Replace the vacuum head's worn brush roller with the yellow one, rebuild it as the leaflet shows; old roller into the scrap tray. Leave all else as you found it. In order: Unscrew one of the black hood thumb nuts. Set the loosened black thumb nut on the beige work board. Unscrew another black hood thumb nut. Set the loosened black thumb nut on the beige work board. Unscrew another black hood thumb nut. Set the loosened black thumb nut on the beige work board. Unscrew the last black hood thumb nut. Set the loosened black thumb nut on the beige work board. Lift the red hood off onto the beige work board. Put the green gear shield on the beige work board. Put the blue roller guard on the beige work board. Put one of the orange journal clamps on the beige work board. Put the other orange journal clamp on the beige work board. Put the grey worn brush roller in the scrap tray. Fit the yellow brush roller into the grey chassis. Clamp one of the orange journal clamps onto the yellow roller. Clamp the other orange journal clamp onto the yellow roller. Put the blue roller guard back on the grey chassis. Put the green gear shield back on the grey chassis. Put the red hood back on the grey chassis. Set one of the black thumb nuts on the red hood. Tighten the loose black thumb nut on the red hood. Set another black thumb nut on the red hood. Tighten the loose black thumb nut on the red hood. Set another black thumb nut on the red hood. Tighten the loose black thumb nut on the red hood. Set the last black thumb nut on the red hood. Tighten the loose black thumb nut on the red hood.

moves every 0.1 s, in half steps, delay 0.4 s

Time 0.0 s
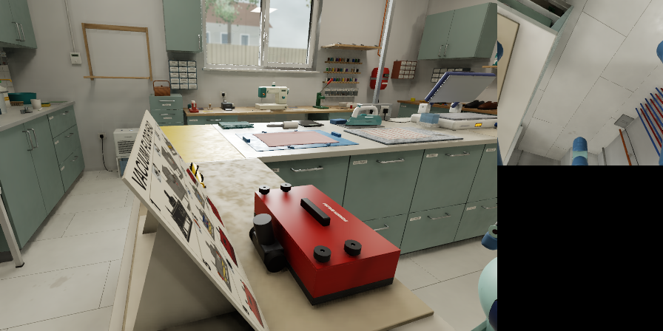C519 R584547303500600500526500403142t500418647i571541647m429541647e650457352

hold
R500496500
R500486500e502488499
R500474500e502472499
R500462500e502462499
R500452500e503460501
R500450500e503460501
R498454501e502460499
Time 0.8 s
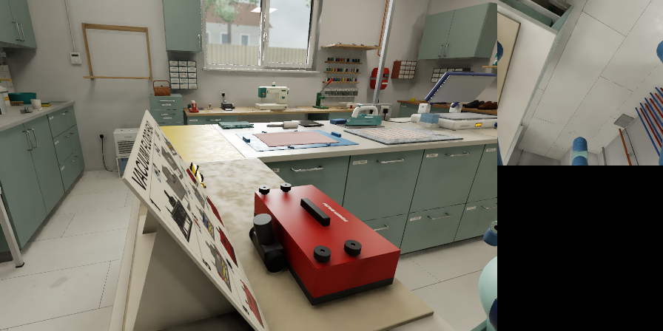C519 R584542303500600500526500403142t500418647i571541647m429541647e651454352

R497456499e502458499
R497458499e500460500
R500460500e500460500
R500460500e500458500
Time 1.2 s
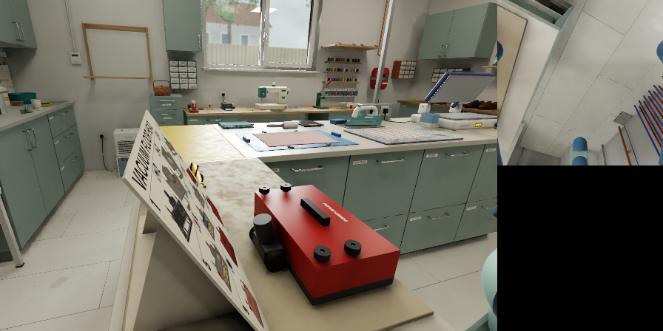C519 R584533303500600500526500403142t500418647i571541647m429541647e651446352

R500458500e502456499
R497456499e502454499
R497456499e500454500
R500460500500500500500e502454499
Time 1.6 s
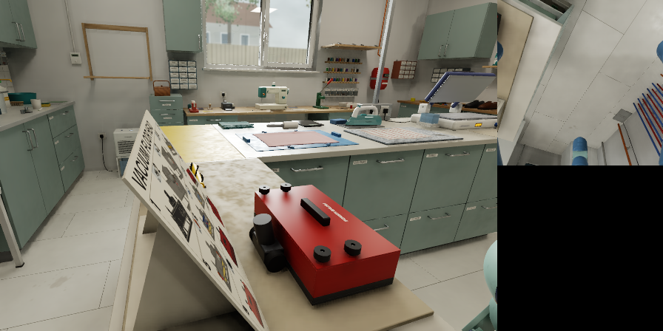C519 R584524303500600500526500403142t500418647i571541647m429541647e651437352

R500460500e502452499
R500462500e499452498
R500468500e498452496
R500484500e496462495
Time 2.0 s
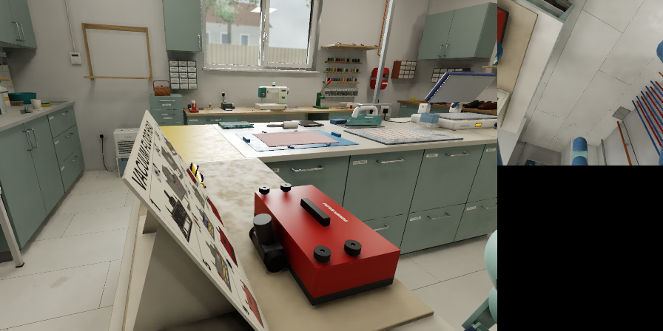C519 R583514303500600500526500403142t500418647i571541647m429541647e651427352

R503496501e497480497
hold
hold
hold
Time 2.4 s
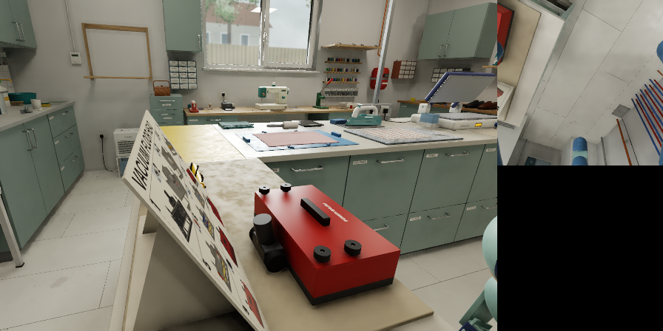C519 R583508303500600500526500403142t500418647i571541647m429541647e651417351

hold
hold
B500499500
B500496500
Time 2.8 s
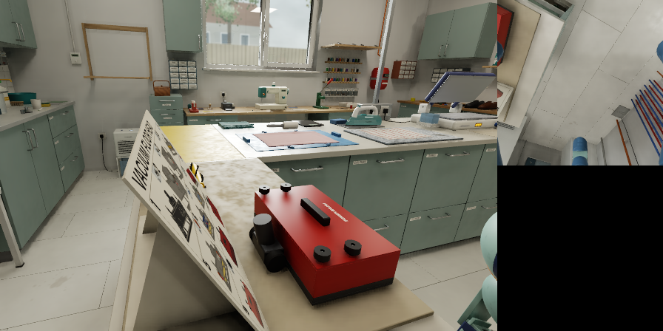C519 R584508303500600500526500403142t500418647i571541647m429541647e651417351

B501493500
B501490501
B501488501
B501485501
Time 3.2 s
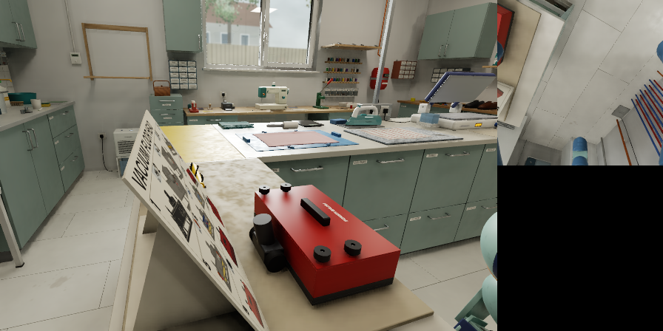C519 R584508304500600500526500403142t500418647i571541647m429541647e651417352

B502483500
B502481501
R498500501 B502478501
B502476501
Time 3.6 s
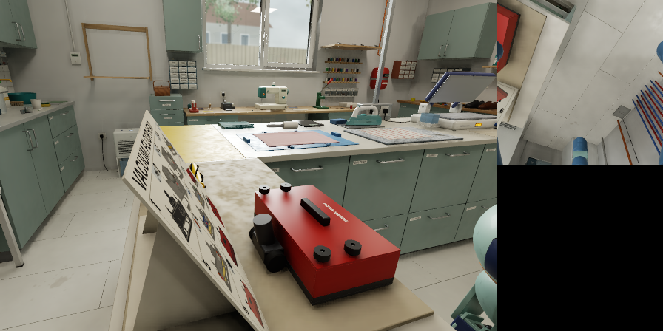C519 R582508308500600500526500403142t500418647i571541647m429541647e649417356

B503473501
B503471502
B503470502
B503468501
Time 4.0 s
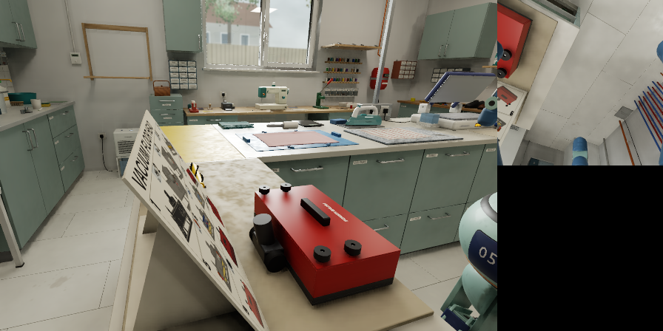C519 R579508318500600500526500403142t500418647i571541647m429541647e646417365

B503466501
B503465502
B503464502
B503463502
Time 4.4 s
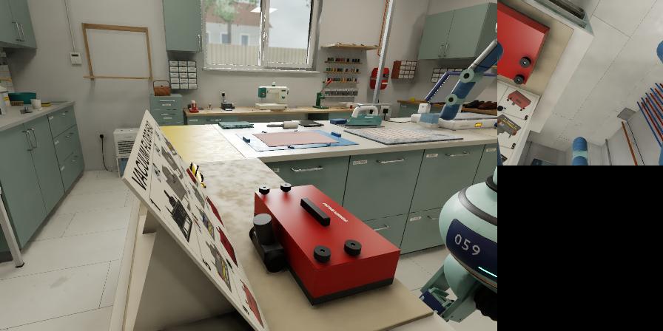C519 R574508331500600500526500404142t500418647i571541647m429541647e641417377

B503462502
B504461502
B504461501
B504460502
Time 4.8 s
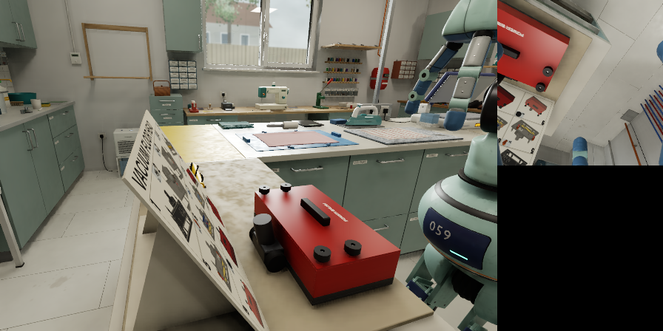C519 R569508345500600500527500404142t500418647i571541647m429541647e636417392

B504460502
B504460502
B503460502
B503460502
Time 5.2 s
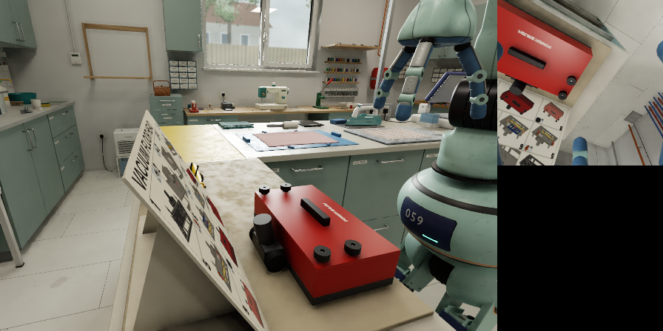C519 R563508359500600500528500404142t500418647i571541647m429541647e629417408

B503461502
B504462502
B504462502
B504463501
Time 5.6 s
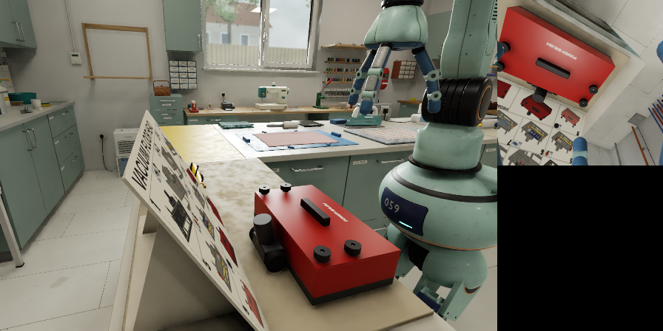C519 R557508377500600500528500404142t500418647i571541647m429541647e623417424

B503464501
B503467502
B503468502
B503470501
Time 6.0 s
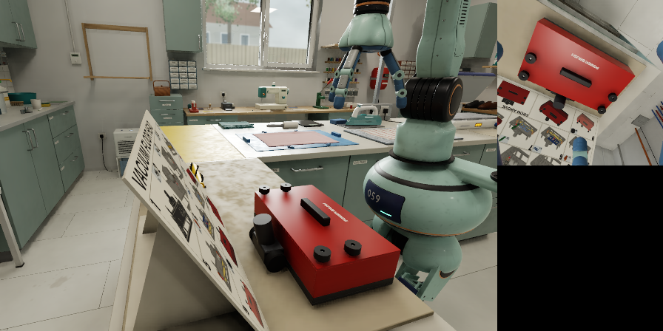C519 R551508390500600500529500404142t500418647i571541647m429541647e617417439

B502472501
B502474501
B502476501
B502478501
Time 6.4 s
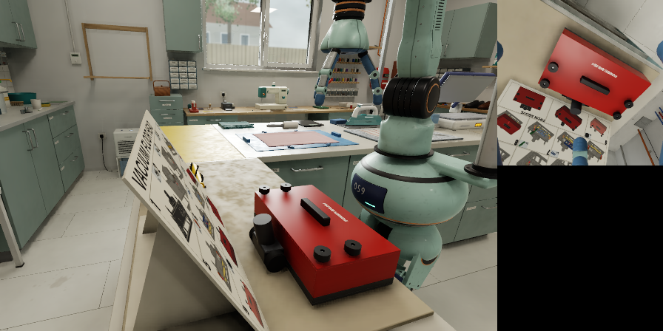C519 R546508404500600500529500404142t500418647i571541647m429541647e612417452

B502481501
B502484501
B501486501
B501488501
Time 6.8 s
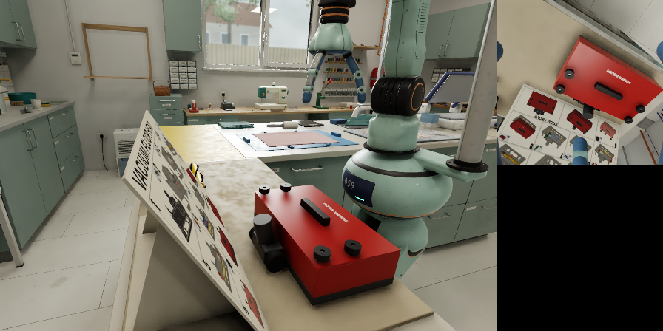C519 R542508413500600500529500404142t500418647i571541647m429541647e608417462

B501491500
B501494500
B500497500
hold
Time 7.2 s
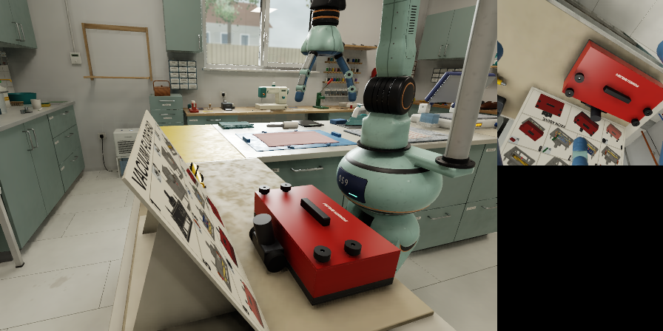C519 R540508418500600500530500404142t500418647i571541647m429541647e606417468

hold
hold
hold
R492516492500540500500t500504500i496498500m504498500
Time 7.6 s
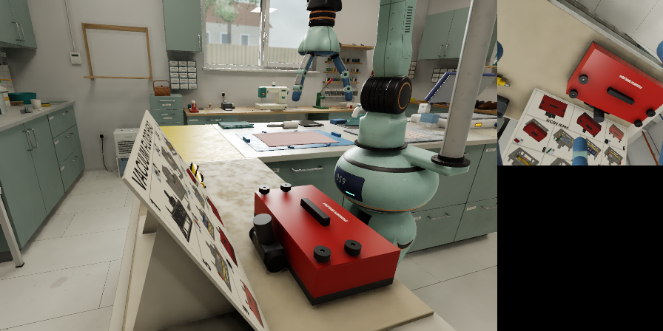C519 R540508419500600500530500404142t500418647i571541647m429541647e605417470

R488530483500580500500t500512500i490494500m510494500
R485536480500594500500t500512500i490494500m510494500
R486536482500598500500t500509499i491495499m509495499
R485534485498598501500t500506500i491495500m509495500
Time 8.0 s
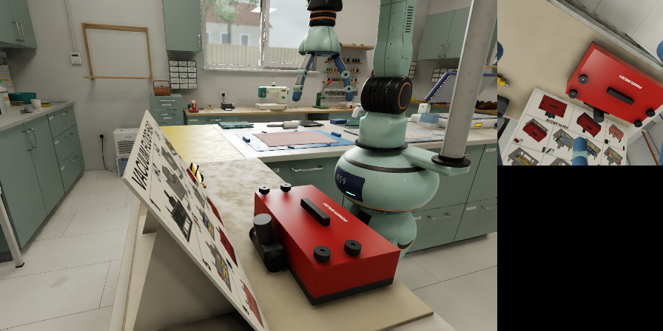C519 R539509419500600500518500402142t500419647i570540647m430540647e604417469

R484532483498598501500t500505500i490495500m510495500
R484532483500596500500t500506500i490494500m510494500
R483534481500598500500t500507500i490494500m510494500
R485534480500596500500t500508500i490494500m510494500
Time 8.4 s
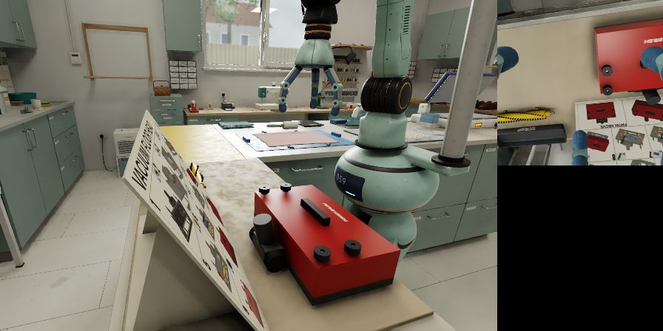C519 R536517415500600500448500414116t500433647i557533647m443533647e598418464

R486536482498596501500t500508500i490494500m510494500
R486536484498596501500t500508500i490494500m510494500
R486536484500596500500t500508500i490494500m510494500
R488534481500596500500t500508500i489494500m511494500
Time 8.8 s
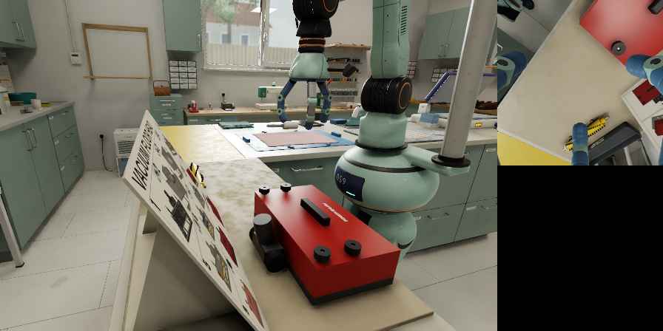C519 R533524411500600501404501471092t500441647i545526647m456526647e591420459

R487534480501596502500t500511500i489494500m511494500
R485532480499596503500t500512500i495497500m505497500
R486534482498596501500t500512500i495497500m505497500
R486534482500598500500t500512500
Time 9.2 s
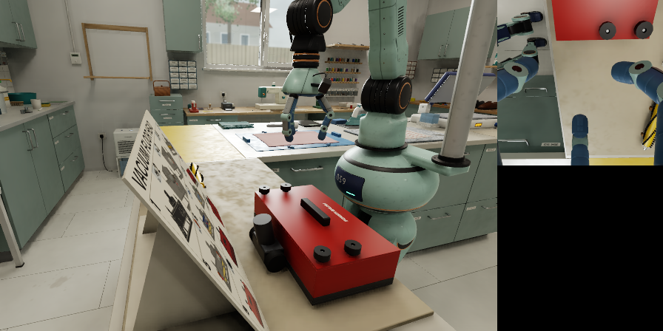C519 R530532407501600500409500542066t500452647i532519647m468519647e585422454

R486534482500596500500t500505498i492495497m508495497
R486534482501596502500t500517494i477487489m523487489
R486534482501596502500t500505499i495497498m505497498
R485538480498598501500t500512497i489494495m511494495
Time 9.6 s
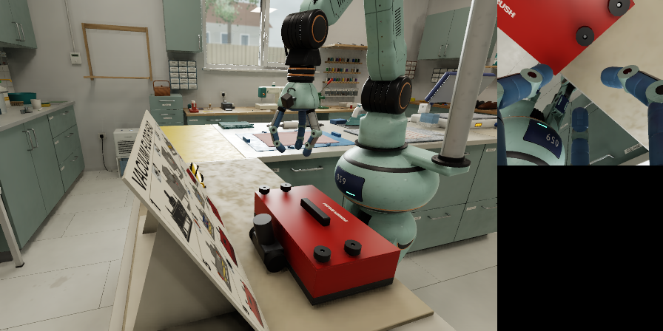C519 R527540403501600500460500592045t500467647i525514647m475514647e579426448

R485536480498592501500t500494504i513508506m487508506
R488524488500558500500t500494503
R495512493
R498504496
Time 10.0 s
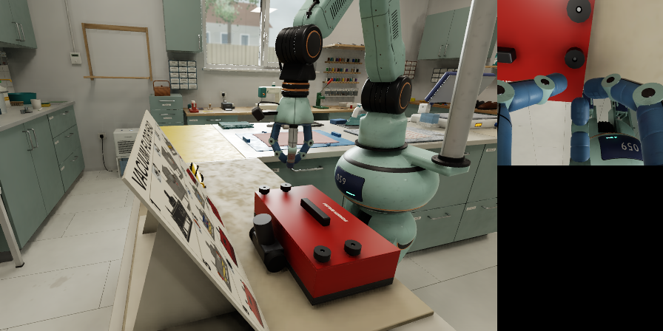C519 R523548398500600500539500592015t500480643i511506641m489506641e574430443

Ri502501500m498501500
hold
hold
R503514503
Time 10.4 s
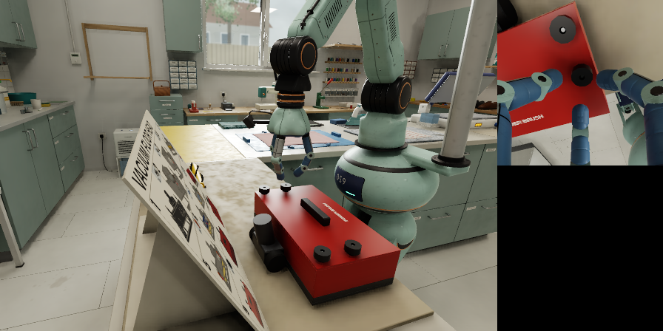C519 R522551397501600500554500584039t500472647i523514647m477514647e571432441

R507530506
R506536504
R503534501
R500526500
R500518500
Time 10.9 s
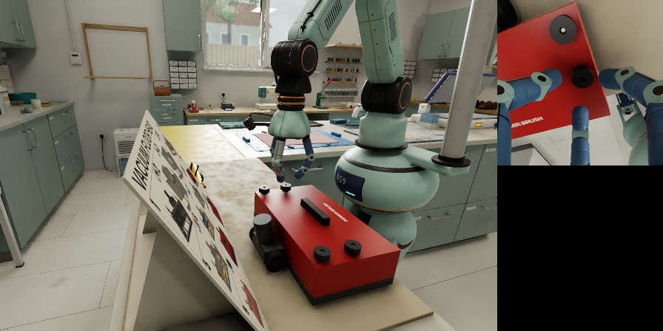C519 R522554397500600500554500584040t500472647i524514647m476514647e570433440

hold
R500502500
hold
hold
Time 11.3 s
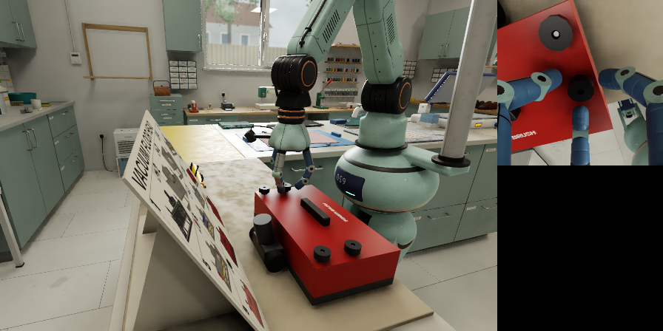C519 R523560397500600500554500584040t500472647i524514647m476514647e568435438

Rt500506500i496497500m504497500
hold
Rt500506500i496497500m504497500
Rt500506500i496498500m504498500
Rt500506500i496498500m504498500
Rt500506500i496498500m504498500
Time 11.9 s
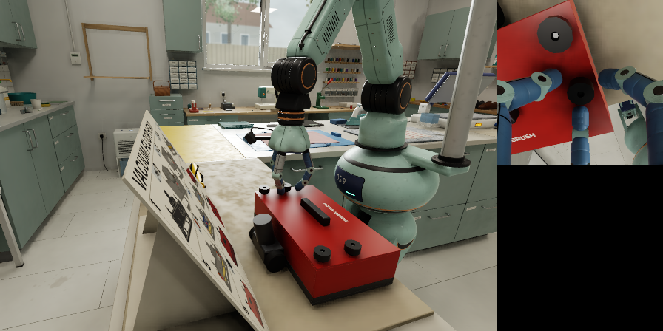C519 R523560397500600500554500584033t500476647i522512647m478512647e568435438

R500500500t500500499i495498500m504498500
Ri499500500m504498500
R500500500501476502500t500504499i498499499m501499499
R500500500501432502500t500510497i492495496m507496496
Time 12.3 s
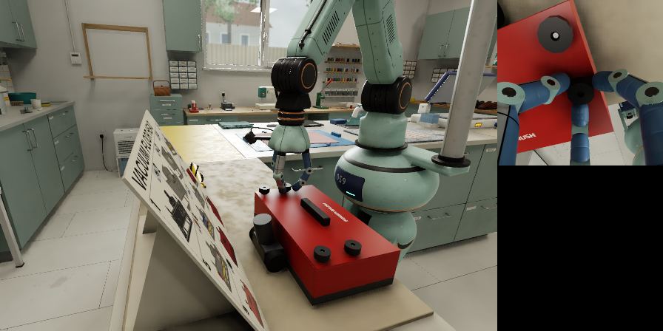C519 R523560397500600500554500584024t500481647i518510647m482510647e568435438

R500500500500400500500t500513495i488492493m512494493
R501500502499390498500t500512495i488491493m514495493
R501500502500390500500t500512495i487490493m515494493
R501500502500388500500t500513494i485489492m517494492
